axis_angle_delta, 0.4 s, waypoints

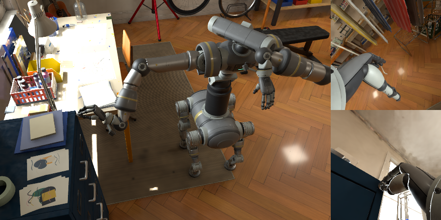R 345 -853 193, -2 -100 0, -17 0 98, 2, tips 11 33 104, 17 46 107, 2 49 108, -10 38 102, -23 40 92. L 515 -36 274, -11 0 -99, -99 0 11, 81, tips 13 10 103, 18 -89 104, 3 -89 105, -11 -90 102, -24 -88 86. Camera 1322 -651 1081, -71 15 -69, 22 98 -1

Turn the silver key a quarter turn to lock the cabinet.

right position: -0.1 -0.1 -0.1; rotation: 0.88 -0.18 -0.44 0.2; gripper: 1.3; thumb: 0.1 -0.7 0.0; index: -0.1 0.8 -0.1; middle: 0.0 0.7 -0.1; ring: 0.0 1.1 0.0; little: 0.0 0.8 0.0
left position: 0.0 0.0 0.0
